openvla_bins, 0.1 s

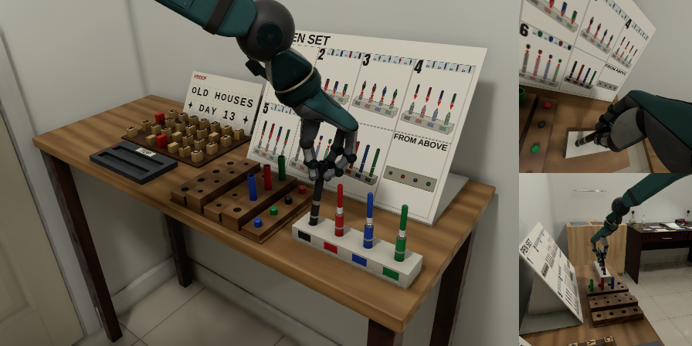R 98 -3 683, -8 90 43, 97 -3 23, 3, tips 13 33 125, 23 50 124, 5 52 123. Camera 1257, -7 -87 -48

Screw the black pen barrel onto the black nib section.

128 128 127 129 130 129 0 128 128 128 128 128 128 128 128 128
